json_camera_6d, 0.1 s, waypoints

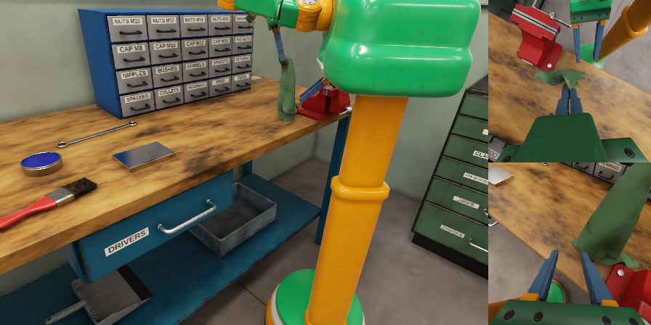R 207 -228 1074, -72 54 44, 20 -44 88, 42. L 134 -372 1084, 26 88 40, -21 46 -87, 2. Camera 1293, 4 -88 -48
{"right": {"position": [0.207, -0.228, 1.074], "rotation": [-0.668, -0.715, -0.206, 0.201, -0.439, 0.876], "gripper": 0.042}, "left": {"position": [0.134, -0.372, 1.084], "rotation": [0.943, -0.140, -0.302, -0.210, 0.455, -0.865], "gripper": 0.002}}

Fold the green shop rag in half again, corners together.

{"right": {"position": [0.208, -0.228, 1.074], "rotation": [-0.668, -0.715, -0.206, 0.201, -0.439, 0.876], "gripper": 0.042}, "left": {"position": [0.066, -0.328, 1.119], "rotation": [0.958, 0.033, -0.286, -0.270, 0.448, -0.852], "gripper": 0.002}}
